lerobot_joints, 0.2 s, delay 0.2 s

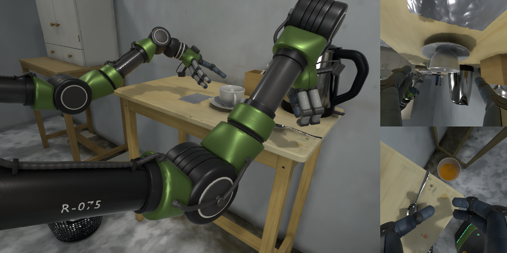R joints 14 62 78 -156 104 -43, 749 -361 814, 13 -18 -98, -78 -62 1, 29, tips 0 -24 130, 12 23 130, -12 23 130. L joints -6 68 50 32 -59 -143, 864 -22 841, 14 -84 -53, 99 17 0, 121, tips 0 70 145, 12 -69 147, -12 -69 147. Torso joints 194. Camera 181 -494 1030, 69 59 -42, 65 -76 2
{"right_j1.pos": 13.9, "right_j2.pos": 62.4, "right_j3.pos": 77.9, "right_j4.pos": -155.6, "right_j5.pos": 103.8, "right_j6.pos": -43.2, "right_grip.pos": 23, "right_thumb_x.pos": 0.0, "right_thumb_y.pos": -23.8, "right_thumb_z.pos": 129.6, "right_index_x.pos": 11.5, "right_index_y.pos": 22.6, "right_index_z.pos": 130.4, "right_middle_x.pos": -11.5, "right_middle_y.pos": 22.5, "right_middle_z.pos": 130.4, "left_j1.pos": -5.6, "left_j2.pos": 68.3, "left_j3.pos": 50.0, "left_j4.pos": 32.4, "left_j5.pos": -59.4, "left_j6.pos": -142.8, "left_grip.pos": 96, "left_thumb_x.pos": 0.0, "left_thumb_y.pos": 69.9, "left_thumb_z.pos": 145.5, "left_index_x.pos": 11.5, "left_index_y.pos": -68.7, "left_index_z.pos": 146.9, "left_middle_x.pos": -11.5, "left_middle_y.pos": -68.7, "left_middle_z.pos": 146.9, "t1.pos": 193.7}

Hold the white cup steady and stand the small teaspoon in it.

{"right_j1.pos": 13.5, "right_j2.pos": 67.8, "right_j3.pos": 59.8, "right_j4.pos": -154.6, "right_j5.pos": 92.0, "right_j6.pos": -54.2, "right_grip.pos": 23, "right_thumb_x.pos": 0.0, "right_thumb_y.pos": -24.0, "right_thumb_z.pos": 129.7, "right_index_x.pos": 11.5, "right_index_y.pos": 22.9, "right_index_z.pos": 131.1, "right_middle_x.pos": -11.5, "right_middle_y.pos": 22.9, "right_middle_z.pos": 131.1, "left_j1.pos": -9.2, "left_j2.pos": 70.8, "left_j3.pos": 38.6, "left_j4.pos": 33.1, "left_j5.pos": -50.7, "left_j6.pos": -146.1, "left_grip.pos": 92, "left_thumb_x.pos": 0.0, "left_thumb_y.pos": 66.0, "left_thumb_z.pos": 145.5, "left_index_x.pos": 11.5, "left_index_y.pos": -66.7, "left_index_z.pos": 146.9, "left_middle_x.pos": -11.5, "left_middle_y.pos": -66.7, "left_middle_z.pos": 146.9, "t1.pos": 193.7}
